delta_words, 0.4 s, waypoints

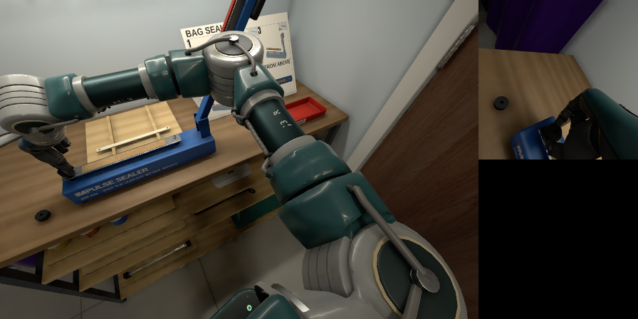R -418 371 282, 0 100 1, -91 0 41, 9, tips 16 30 124, 15 66 125, 7 44 64, -9 41 58, -21 40 52. Base. Camera 470, 0 77 64, 100 0 0

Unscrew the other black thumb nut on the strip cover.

R left 1 near 1 tipnear 1 cw 7 open 3t500497500i500501500m500500502r500499501l500500500 B500500500
